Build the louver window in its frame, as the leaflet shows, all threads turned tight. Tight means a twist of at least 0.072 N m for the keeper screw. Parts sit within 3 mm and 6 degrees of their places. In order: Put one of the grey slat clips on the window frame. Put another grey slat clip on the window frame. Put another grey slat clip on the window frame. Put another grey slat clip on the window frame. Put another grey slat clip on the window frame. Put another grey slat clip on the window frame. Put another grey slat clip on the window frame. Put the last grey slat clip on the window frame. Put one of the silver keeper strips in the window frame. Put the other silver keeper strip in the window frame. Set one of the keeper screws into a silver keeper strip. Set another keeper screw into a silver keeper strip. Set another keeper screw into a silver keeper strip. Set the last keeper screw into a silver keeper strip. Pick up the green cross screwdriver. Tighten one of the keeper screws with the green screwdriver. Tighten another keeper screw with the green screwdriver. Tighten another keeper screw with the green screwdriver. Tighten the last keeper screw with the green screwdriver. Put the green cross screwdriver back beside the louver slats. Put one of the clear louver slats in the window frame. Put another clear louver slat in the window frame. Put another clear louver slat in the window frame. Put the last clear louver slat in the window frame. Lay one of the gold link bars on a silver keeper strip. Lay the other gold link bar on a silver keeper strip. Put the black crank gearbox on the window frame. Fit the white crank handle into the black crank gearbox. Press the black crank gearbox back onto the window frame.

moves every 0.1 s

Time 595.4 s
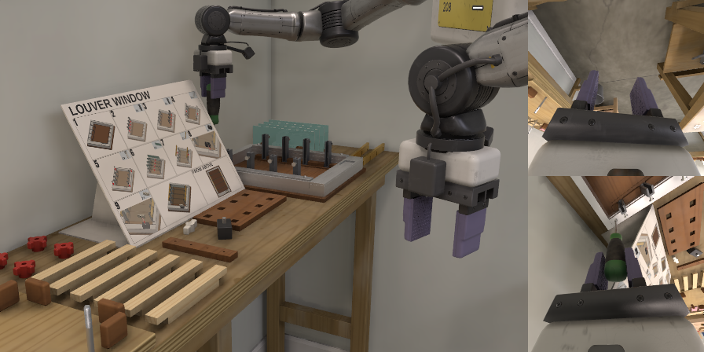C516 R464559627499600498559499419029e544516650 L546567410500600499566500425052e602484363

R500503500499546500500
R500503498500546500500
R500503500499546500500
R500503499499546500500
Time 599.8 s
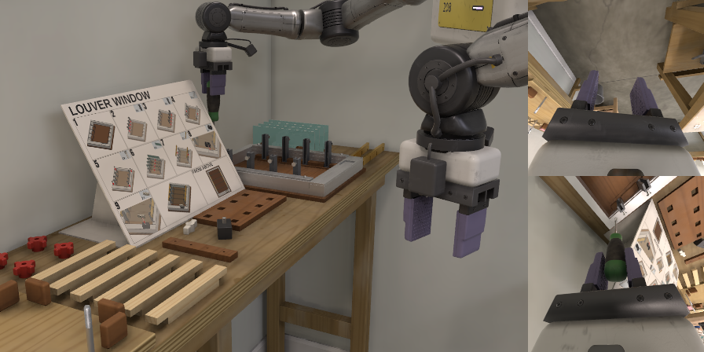C516 R465557627498600498565500424029e544516651 L546567410500600499566500425052e603484363

R500501500501458501500
R498500500501470500500
R499500499501484500500
R500501500500494500500
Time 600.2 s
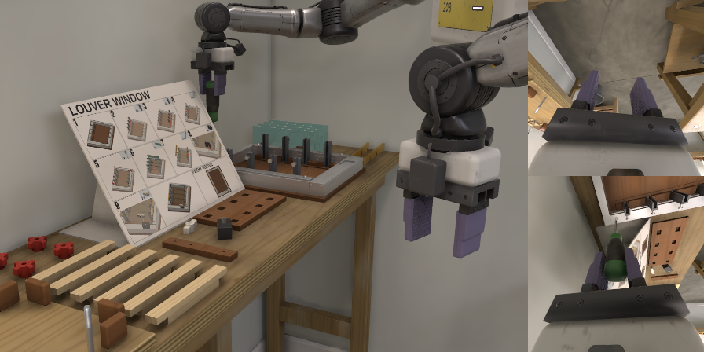C516 R464557627498600499588501453029e543515651 L546567410500600499566500425052e603484363

hold
hold
hold
R500501500
R500503500
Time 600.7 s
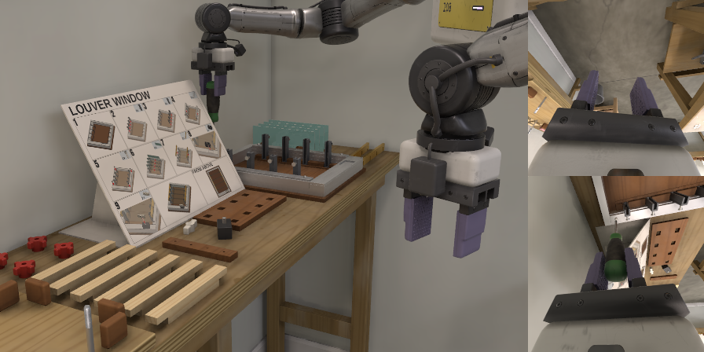C516 R464558627498600498588501453029e543515651 L546567410500600499566500425052e603484363

R500504500
R500504500500502500500
R500503500500510500500
R499503499500520500500
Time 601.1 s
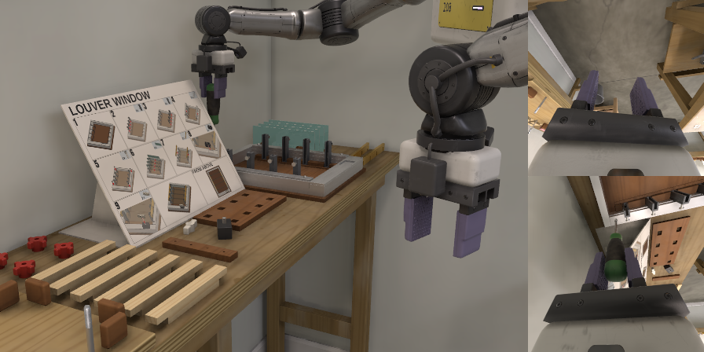C516 R464559627499600498585500448029e543515651 L546567410500600499566500425052e603484363

R499504499500531500500
R500504500499541500500
R501503500499545501500
R500503500499546500500
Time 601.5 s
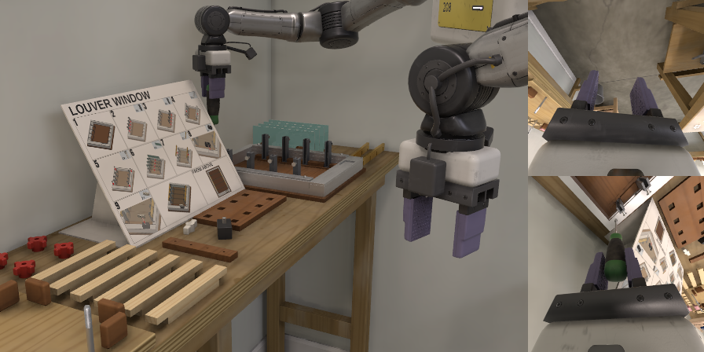C516 R464559627499600498546499411029e544517650 L546567410500600499566500425052e602484363

R500503499499546500500
R500503499499546500500
R500503499499546500500
R499503499499546500500
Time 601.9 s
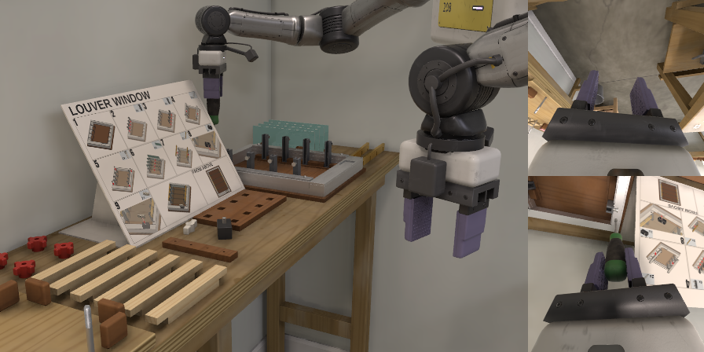C516 R464559627499600498489498401029e544520648 L546567410500600499566500425052e603484363

R499503499499546500500
R499503499499546500500
R499503499499545500500
R499503499499545500500
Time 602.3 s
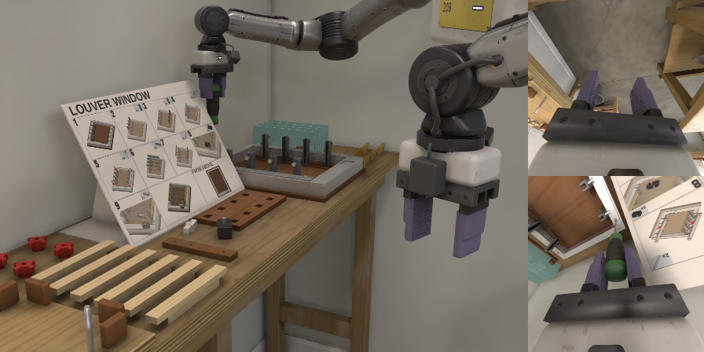C516 R464559627499600498424498435029e543524646 L546567410500600499566500425052e603484363

R500503499499546501500
R500503499499546501500
R500503499499546501500
R500503501498546501500
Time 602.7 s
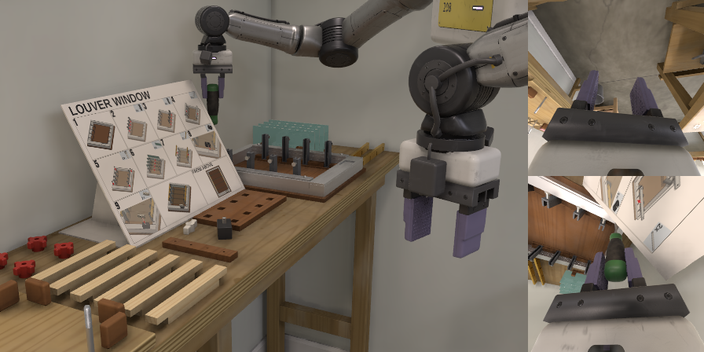C516 R464559627498600499400498496029e543528644 L546567410500600499566500425052e603484363

R500503501498543501500
R500503500499535501500
R498503499500525500500
R499503499500513501500
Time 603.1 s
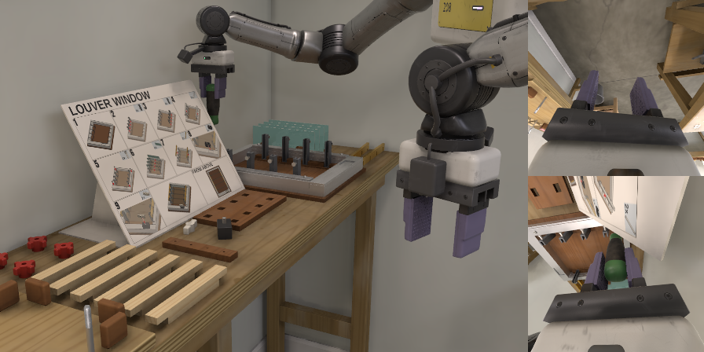C516 R464559627498600498411499546029e543532641 L546567410500600499566500425052e603484363

hold
hold
hold
R499501499500498501500
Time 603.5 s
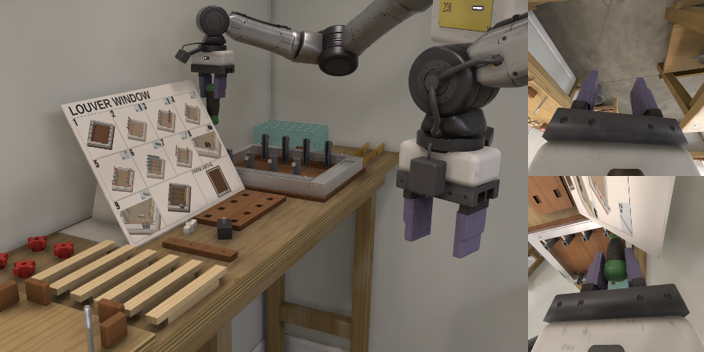C516 R464559627498600498413499549029e543532641 L546567410500600499566500425052e603484363

R499500499500497501500e501494506
R499499500
R499497500e502492506
R499496500
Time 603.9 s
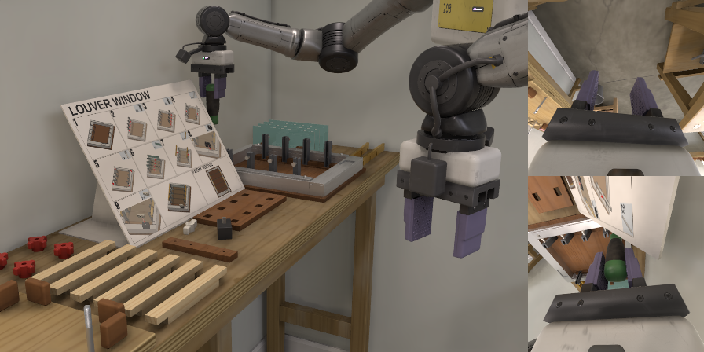C516 R464559627498600498412499547029e543530643 L546567410500600499566500425052e603484363

R499495500500499501500
R500496500
R501496500500498500500
R500497501500489500500
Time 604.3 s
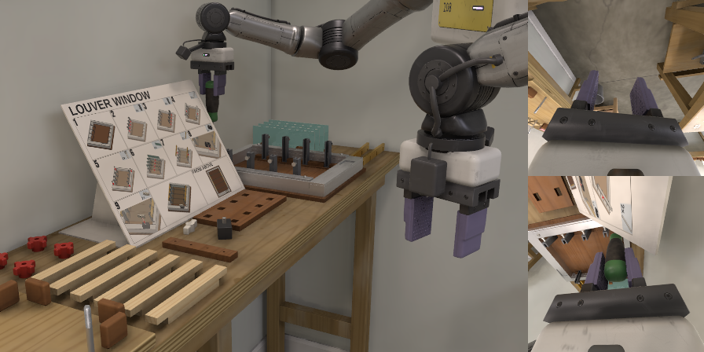C516 R464557627497600498411498545029e543529643 L546567410500600499566500425052e603484363

R500499501500478500500
R501500499501464501500
R500499499501453501500
R500499500501448501500
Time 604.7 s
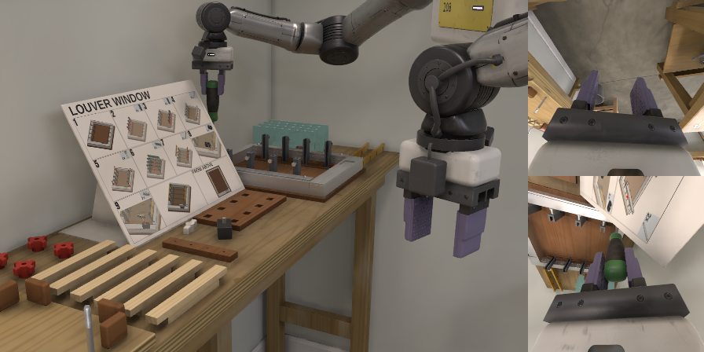C516 R464557627497600498400497497029e544525646 L546567410500600499566500425052e603484363

R500499500501447501500
R501500500501447501500
R500499500501448501500
R499499501501448501500
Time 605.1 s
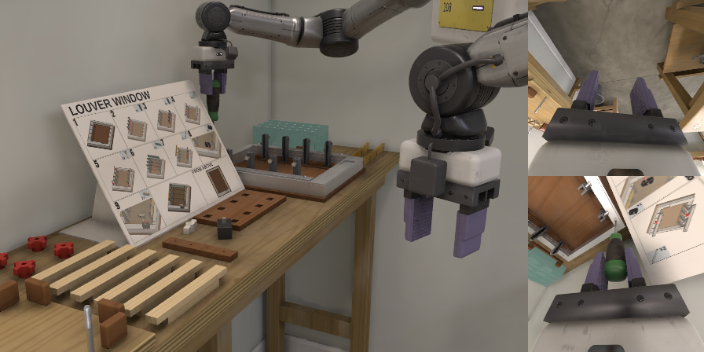C516 R464557627498600497431496428029e544521648 L546567410500600499566500425052e603484363

R501499499502447501500
R500500500501447501500
R500500501501447501500
R500500501501447501500
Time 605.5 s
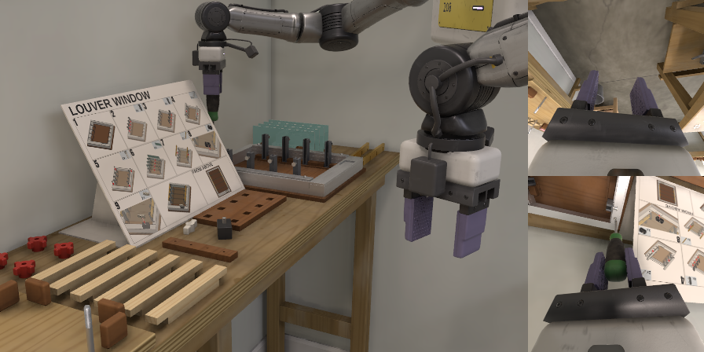C516 R464557627498600497492497400029e543518650 L546567410500600499566500425052e603484363

R500501499502447501500
R500502499502447501500
R501501501501449501500
R501500501501458501500
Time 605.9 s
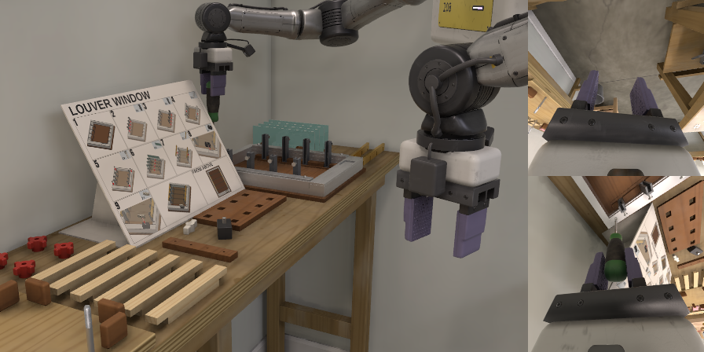C516 R464557627498600498571500430029e544515651 L546567410500600499566500425052e603484363

R500500500501469501500
R499501500500483500500
hold
hold
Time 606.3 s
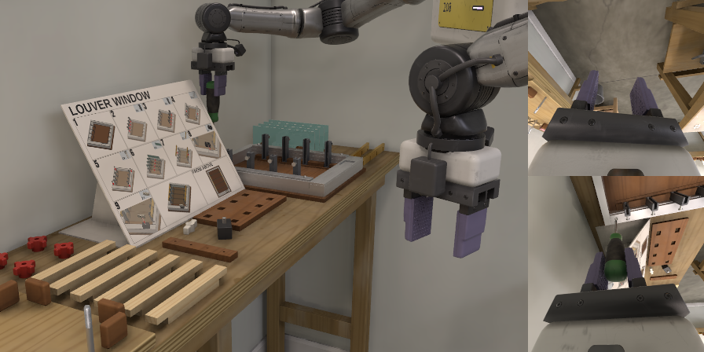C516 R464558627498600498589501454029e543515651 L546567410500600499566500425052e603484363

hold
R501501501
R502502501
R502503501
R500504501
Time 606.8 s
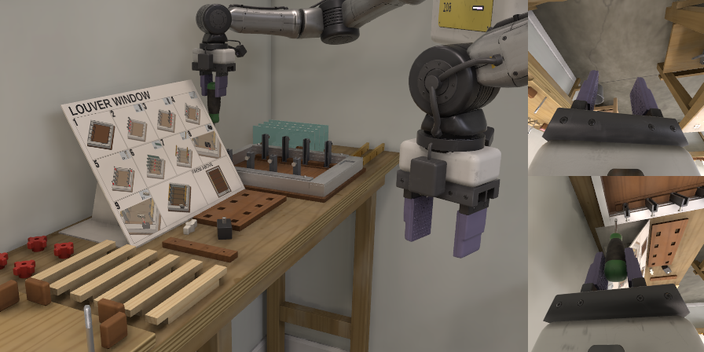C516 R465558627498600498588501453029e544515651 L546567410500600499566500425052e603484363

R500504500500505500500
R500504500500515500500
R499504500500526499500
R500504499500537499500
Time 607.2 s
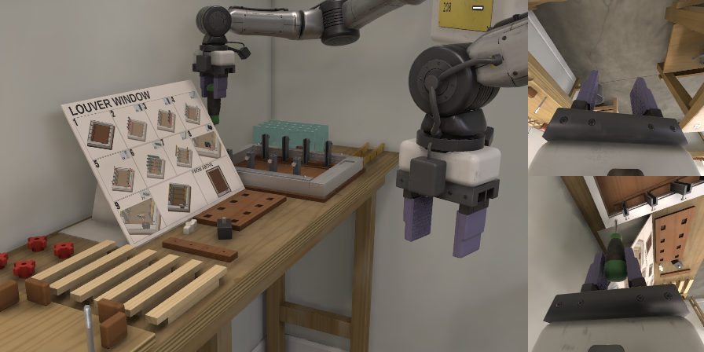C516 R465559627499600498577499436029e544516651 L546567410500600499566500425052e603484363

R500504499500543499500
R501503499500545500500
R501503501499546500500
R501503501499546500500
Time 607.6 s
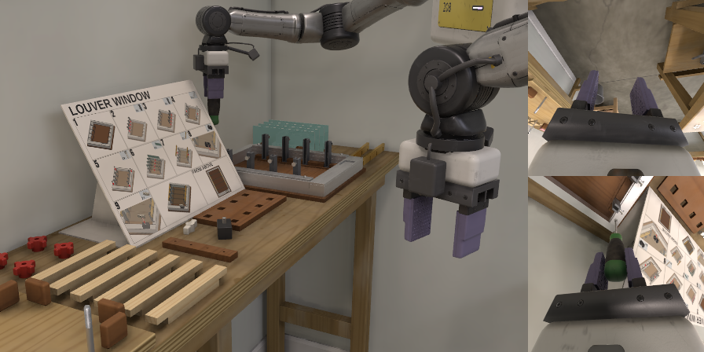C516 R465559627498600498531499405029e544518650 L546567410500600499566500425052e603484363

R500503501499546499500
R499503499500546499500
R499503499500546499500
R501503499500546500500
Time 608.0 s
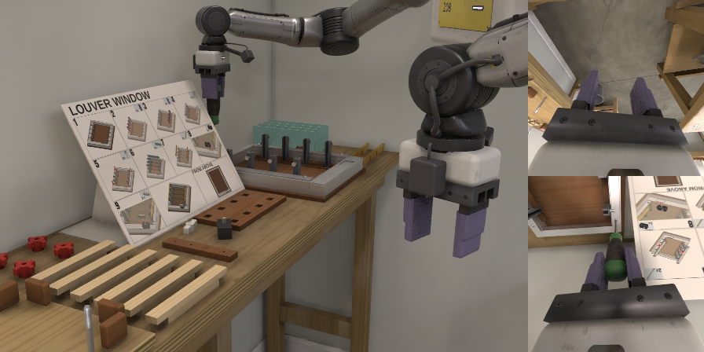C516 R464559627499600498458497409029e544521648 L546567410500600499566500425052e603484363

R501503501499546500500
R500503501499546500500
R499503501499546499500
R499503499500546499500
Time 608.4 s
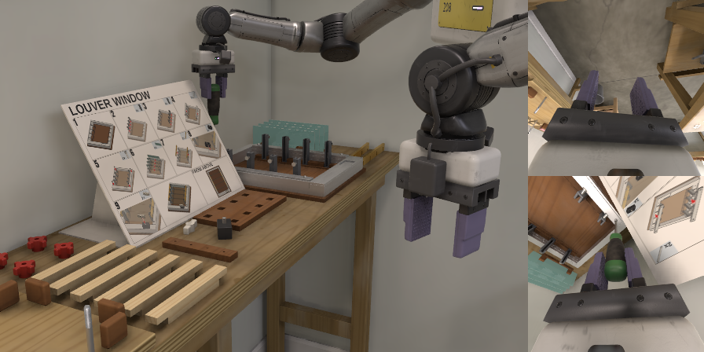C516 R464559627498600497411497455029e544525646 L546567410500600499566500425052e603484363

R500504499500546500500
R500503499500546500500
R500503501499546500500
R500503501499540500500
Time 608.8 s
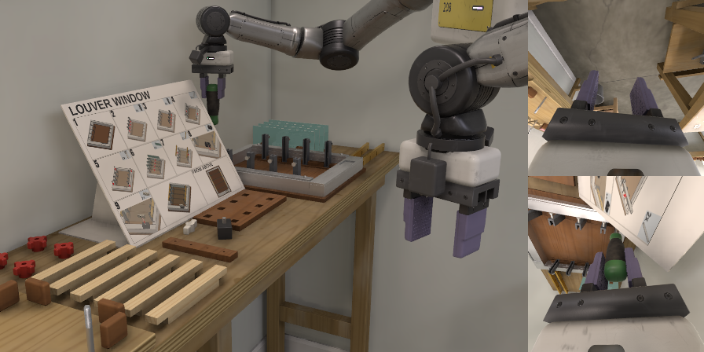C516 R464559627498600498401498513029e544530643 L546567410500600499566500425052e603484363

R500503502499531500500
R500503500500519500500
hold
hold
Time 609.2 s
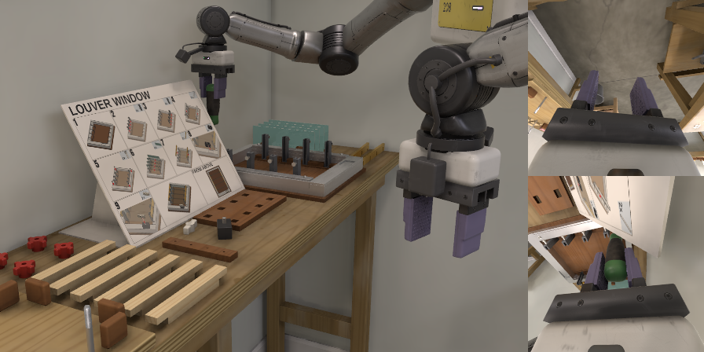C516 R464559627498600498413499549029e544532641 L546567410500600499566500425052e603484363

hold
R500502499501498501500
R501501499501497501500e502494506
R501499501500497501500
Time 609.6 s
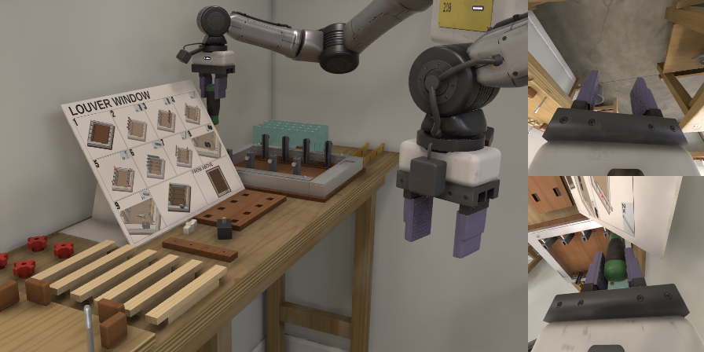C516 R464559627497600498412499547029e544531642 L546567410500600499566500425052e603484363

R500498502e501491506
R500496501
R499495501
R500496500
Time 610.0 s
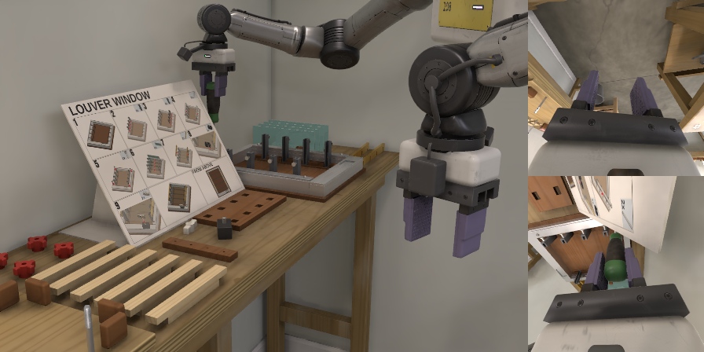C516 R464558627497600498411498546029e544528644 L546567410500600499566500425052e602484363

R500496500500498500500
R500497500500489500500
R499499499501478500500
R500500500501464501500
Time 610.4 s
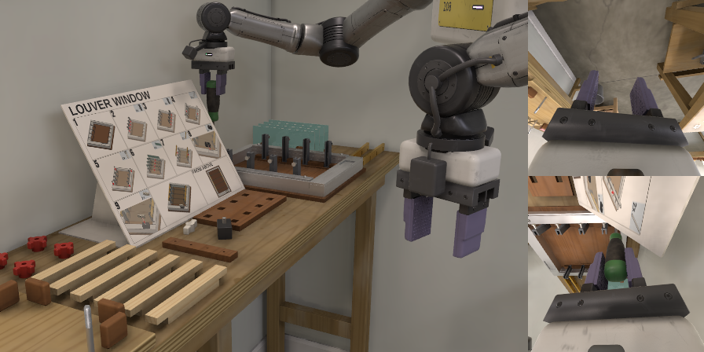C516 R464557627497600498405498531029e544527644 L546567410500600499566500425052e602484363

R500500500501453501500
R501499501501448501500
R500499499501447501500
R501499500501447501500
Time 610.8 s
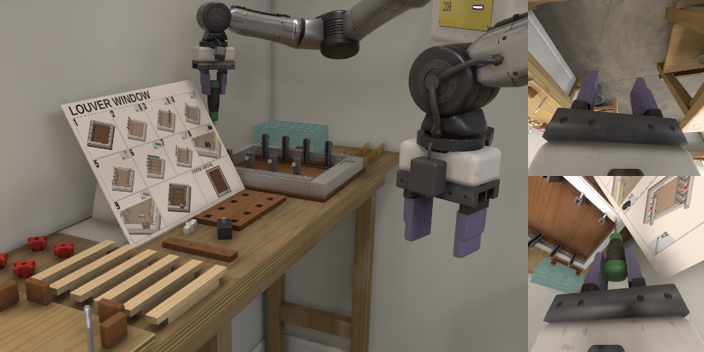C516 R464557627497600498413496450029e544523647 L546567410500600499566500425052e602484363

R501500500501447501500
R501500500502448501500
R500500499502448501500
R500500500501447501500
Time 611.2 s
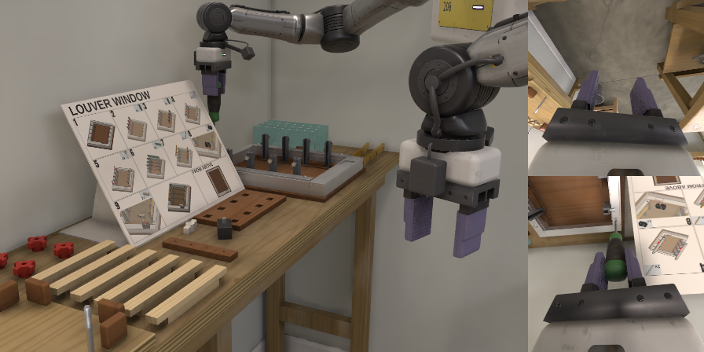C516 R465557627498600498473497404029e544519649 L546567410500600499566500425052e602484363

R499499501501447500500
R500500501501447501500
R500501500501447501500
R501501499502447501500
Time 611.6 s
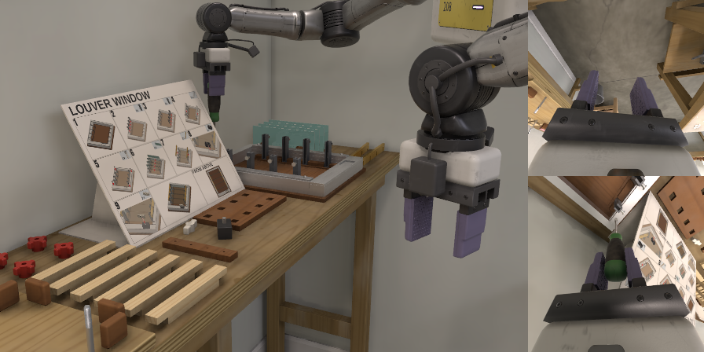C516 R465558627498600498549499413029e544516651 L546567410500600499566500425052e602484363

R500500499502449501500
R500500501501458501500
R499501502500470500500
R500501501500483500500
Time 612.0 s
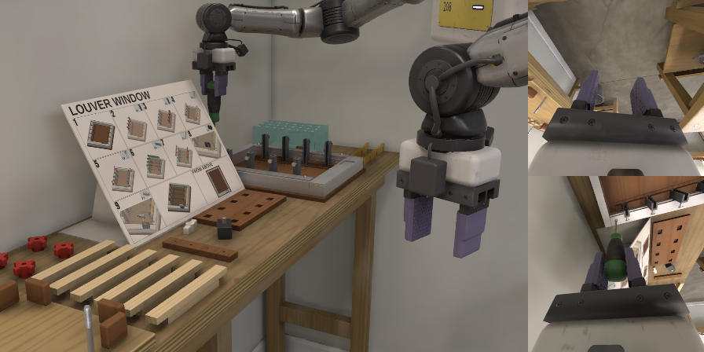C516 R465558627499600498587500451029e544514651 L546567410500600499566500425052e602484363

hold
hold
hold
hold
R500501500
